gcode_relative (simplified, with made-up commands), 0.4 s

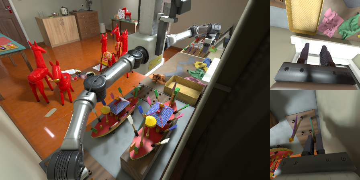R 270 -895 975, -1 -11 -99, -2 -99 11, 10. L 380 331 1170, 0 0 -100, 0 100 0, 34. Base. Camera 509 -897 1552, -44 65 -62, 81 59 4

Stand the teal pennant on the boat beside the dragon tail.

T1 G91 G1 X-1.1 Y1.5 Z53.9 A0.0 B0.0 C-0.7 S0.0
